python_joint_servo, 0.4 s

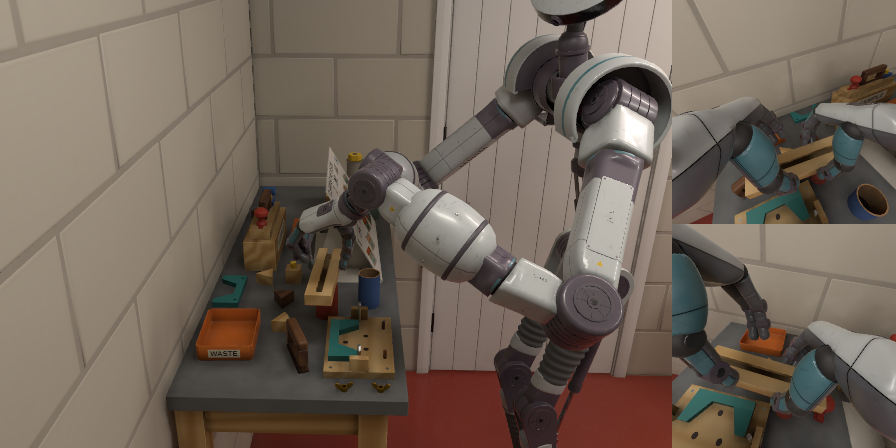R joints 54 13 -58 108 15 -87 83, 643 174 155, 7 40 -91, 98 -18 0, 52, tips 21 21 153, 29 93 155, 6 93 154. L joints 38 47 -18 113 61 -76 30, 650 241 212, -7 -36 -93, -98 18 1, 68, tips 21 -14 153, 30 -102 154, 6 -102 155. Torso joints 555. Base. Camera 692 1512 815, -5 -92 -39, -100 5 0
right.servo_j([0.936, 0.231, -1.009, 1.889, 0.259, -1.523, 1.446])
right.gripper.move(0.052)
right.move_thumb(0.021, 0.021, 0.153)
right.move_index(0.029, 0.093, 0.155)
right.move_middle(0.006, 0.093, 0.154)
left.servo_j([0.656, 0.817, -0.315, 1.977, 1.063, -1.322, 0.530])
left.gripper.move(0.068)
left.move_thumb(0.021, -0.014, 0.153)
left.move_index(0.030, -0.102, 0.154)
left.move_middle(0.006, -0.102, 0.155)
torso.move(0.555)
base.move(0.000, 0.000, 0.000)

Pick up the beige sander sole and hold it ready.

right.servo_j([0.934, 0.233, -1.007, 1.890, 0.261, -1.520, 1.446])
right.gripper.move(0.037)
right.move_thumb(0.024, 0.052, 0.146)
right.move_index(0.029, 0.070, 0.150)
right.move_middle(0.007, 0.082, 0.151)
left.servo_j([0.639, 0.801, -0.325, 1.965, 1.042, -1.291, 0.520])
left.move_thumb(0.022, -0.013, 0.153)
left.move_middle(0.006, -0.103, 0.154)
